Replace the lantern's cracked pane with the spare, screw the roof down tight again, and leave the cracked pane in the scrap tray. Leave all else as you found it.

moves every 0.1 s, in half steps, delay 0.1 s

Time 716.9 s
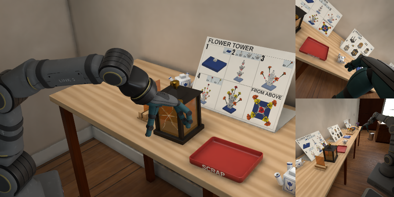C526 R502617447500600500594500533080t513490603i518589604m503589605e406588459

hold
R500494500
R502482500e500482500
R502464500e500464500
R502446500e502448500
R500434500e502444500
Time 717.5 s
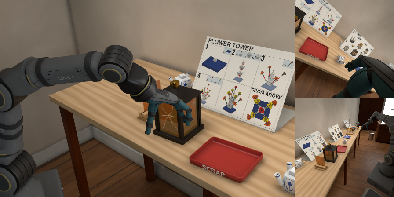C526 R502614447500600500594500533080t513490603i518589604m503589605e406585459

R500434500e502444500
R502440500e502444500
R502444500e500444500
R502448500e500444500
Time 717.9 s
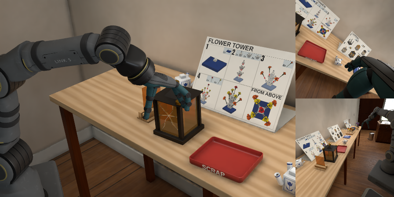C526 R502603447500600500594500533080t513490603i518589604m503589605e407576459

R500456500e496444501
Re496460501
hold
hold
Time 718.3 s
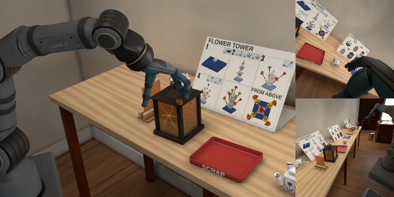C526 R502596447500600500594500533080t513490603i518589604m503589605e406567459

hold
R502498500
B505503505
B515509515
B527516528
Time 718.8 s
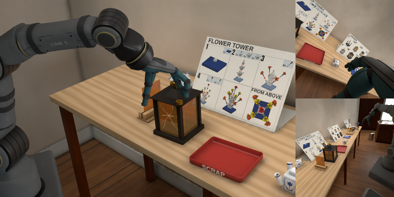C526 R502596447500600500594500534080t513490603i518589604m503589605e406567459

B538523539
B546528548
B552533554
B556535559
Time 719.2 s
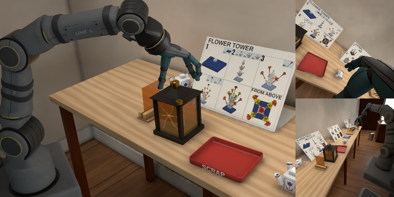C526 R513596473500600500590500543080t513490603i518589604m503589605e417567475

B557536560
B554534557
B550531552
B543527545
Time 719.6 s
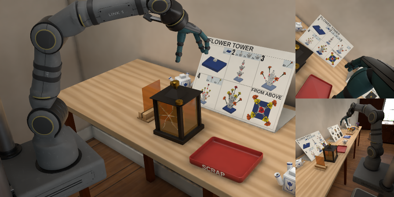C526 R525596517500600500582500557080t513490603i518589604m503589605e429567503

B534521535
B522513523
B510506511
hold
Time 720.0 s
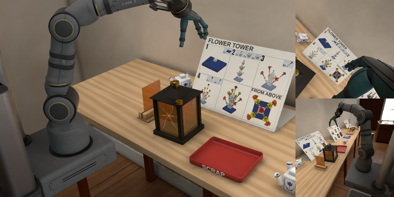C526 R529596546500600500576500566080t513490603i518589604m503589605e435567522

hold
hold
hold
hold
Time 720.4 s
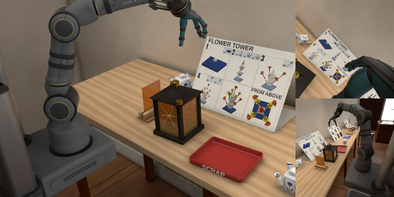C526 R528596547500600500575500566080t513490603i518589604m503589605e435567522

hold
Ri501500500
Ri502500500m501500500
Rm502500500
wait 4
R496512499500510500500t500502501i500495501m500498500
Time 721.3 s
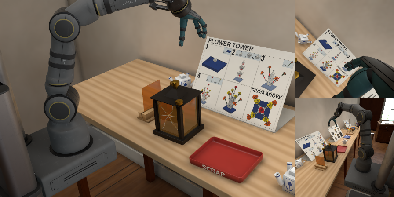C526 R528596547500600500575500566080t513490603i520589604m505589605e435567522

R487526498500520500500t500507501i500490501m500492500
R479544496500532500500t500512501i500486501m500488500
R475554496500540500500t500512501i500488500m500488500
R473562495500546500500i500489500m500488500
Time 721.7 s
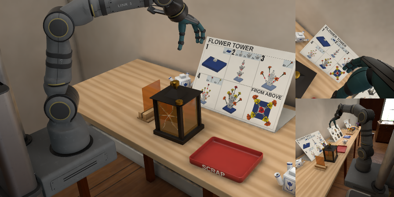C526 R526600546500600500582500557068t513497604i520576606m505580605e431566522

R471566495500548500500t500505499i500490500m500488500
R470568493500548500500t500503498i500496500m500490500
R470568493498548500500t500507499i500496500m500495500
R471568495498548500500t500502500i500499500m500499500
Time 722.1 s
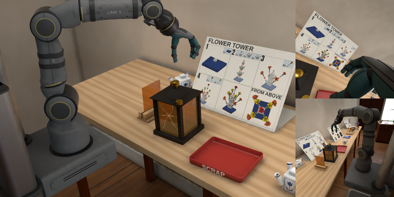C526 R521611545500600501595500532048t513506605i520567606m505567605e421565522

R469566495498548500500t501513499i500491499m500492498
R471564495500548500500t500502500i500499500m500499500
R473560495500546500500t500504500
R479550494500538500500
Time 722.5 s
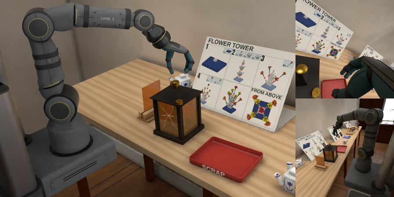C526 R515622544500600500600500505036t513514604i520562605m505563605e415565522

R483540497500530500500m500501500
R489524498
hold
hold
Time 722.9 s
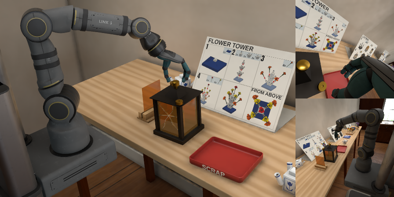C526 R512629544500600500599500489038t513514605i520564606m505565605e413565524

hold
R505528503
R507558505
R509592506
R510604508t500503500i500497500m500497500
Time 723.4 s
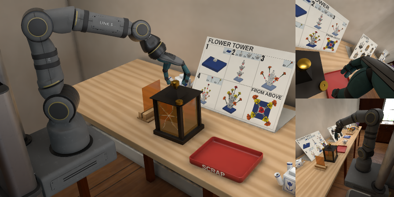C526 R513632544500600500599500488038t513514605i520564606m505565605e414565524

R505594507t500505500i500494500m500495500
R503574506t500505500
R500544502t500505500i500494500m500495500
Rt500505500i500494500m500495500
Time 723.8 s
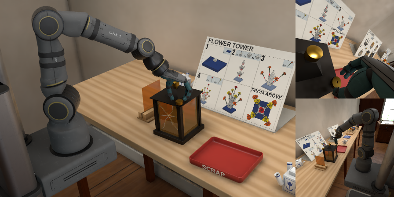C526 R514648545500600500599500489029t513518605i520560606m505561605e422565524

Rt500504500i500494500m500495500
Rt499505500i500499500m500495500
Rt499505500m501500500
Rt500504499i500495499m500498499
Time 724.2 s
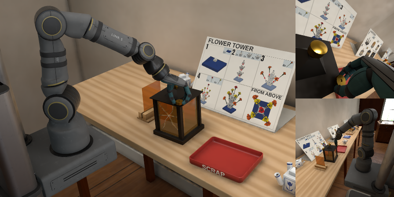C526 R514651545500600500599500489021t513523605i520557606m505556606e423565524

Rt501511496i499490497m500494497
Rt502518493i498486496m499490496
Rt502519493m499490496
R500500500500498502500
R500500500500486502500
R502500500500470502500i498487496
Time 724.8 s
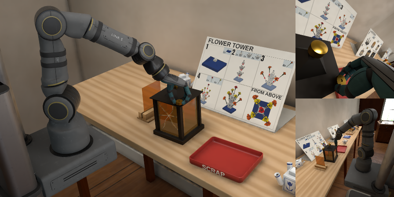C526 R514651545500600500599500489017t513524604i520555606m505555605e423565524

R500500500500452500500
R500500500500442500500
R500500500500436500500
R500500500500430500500
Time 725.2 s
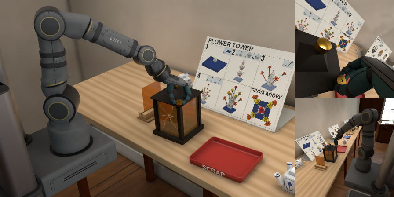C526 R514651545499600500599501511017t514525604i520555606m505555605e422565523

R502500500500426500500
R502500500502426500500
R502500500502446498500
hold
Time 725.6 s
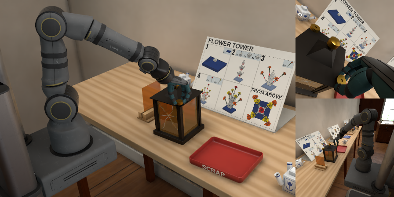C526 R514651545499600499587501549017t514525604i520554606m505555605e425565522

Rt500518494
hold
hold
hold
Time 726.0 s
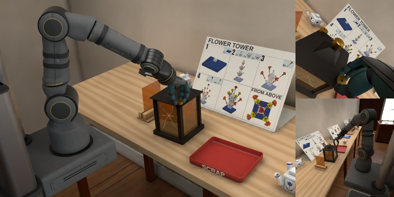C526 R514651545500600500580500560018t514524604i521555606m505555605e427565522

Rt499509497i499494498m500496498
Rt501500500i500499500m500499500
Rt500499500i500501500m500501500
Rt500499500i500502500m500502500
Rt500498500i500502500m500502500
Rt500498500i500502500m500503500
Rt499492500i499509499m500508500
Ri499508499
hold
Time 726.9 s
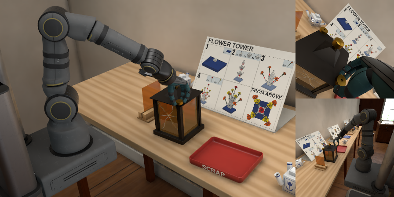C526 R514651545500600500580500560027t514520604i521559606m505560605e427565522

Rt499498500i500501500m501502500
hold
hold
R509498506
R518496509
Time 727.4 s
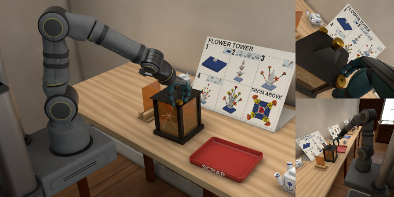C526 R514651545500600500580500560037t513514604i520564605m506565605e427565522

R531498505
R542500495
R549500501
R548500516
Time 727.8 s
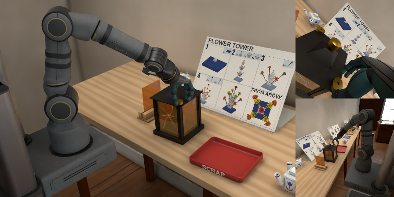C526 R518650546500600500580500560039t513512604i520564605m506565605e431566522

R531500537
R511500549500500500500
R484498546t502502500
R464498535
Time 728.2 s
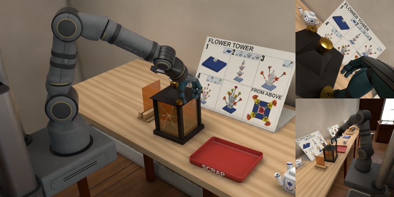C526 R524650549500600500580500560038t510514604i520564605m506565605e436567524

R453498510
R455498486
R471498464t500498500
R490500453
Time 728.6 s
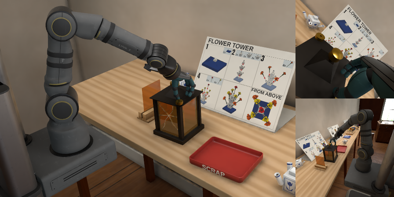C526 R518650553500600500580500560034t514518604i520564605m506565605e431566523

R516500454t498496500
R538500465
R551500487t495498500
R550500509t495503500
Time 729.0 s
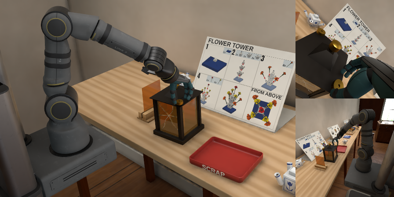C526 R518650546500600500580500560041t516510604i520564605m506565605e430566523

R534500533t496505500
R512500545t499505500
R485500543
R465498535t503503500
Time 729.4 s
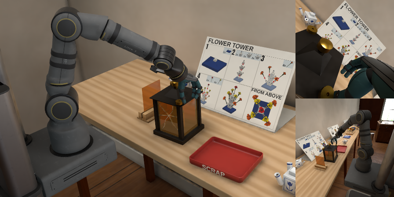C526 R524650549500600500580500560039t509513604i520564605m506565605e436567524

R453500512t505501501
R454500490t507497501
R467502465t506494501
R489502451t503490501
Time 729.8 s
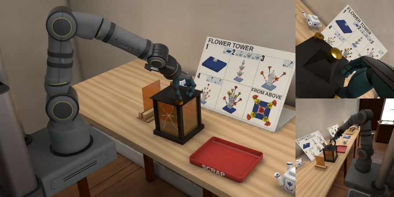C526 R518650553500600500580500560029t512522604i520564605m506565605e431566524

R516502452t499490501
R538502463t496491501
R549500487t493496500
R546500510t493501500
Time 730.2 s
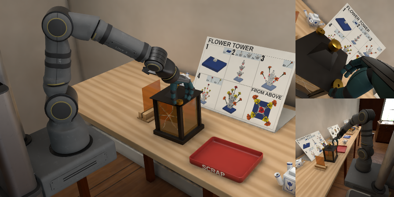C526 R518650546500600500580500560043t518509605i520564605m506565605e431566523

R530500533t495504499
R510500547t498505499
R485498543t500505499
R465498533t503504500
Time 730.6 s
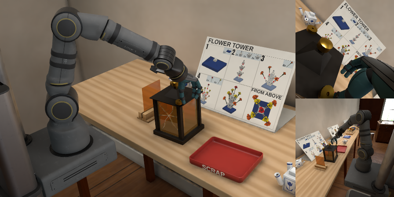C526 R524650549500600500580500560041t508511604i520564605m506565605e436567524

R451498513t506502501
R452500490t507498501
R468502467t506494501
R483500452t503491501
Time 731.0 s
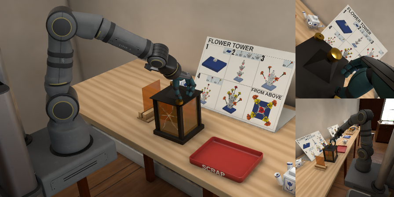C526 R518650553500600500580500560030t512522603i520564605m506565605e431566524

R490500455t499491501
R490498467t496492501
R491500481t495495500
Rt497501500
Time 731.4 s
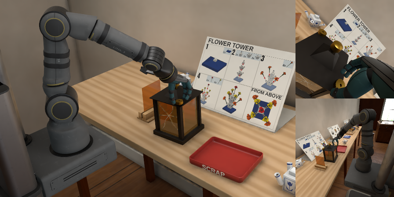C526 R515650546500600500580500560039t515512605i520564605m506565605e428565522

hold
Rt499503500
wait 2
R509500505t500501500
R519502505
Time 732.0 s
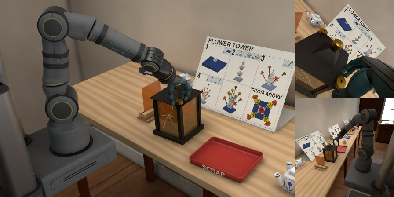C526 R514650545500600500580500560038t512513605i520564605m506565605e427565522

R532502498
R541502493
R547500500
R544500519
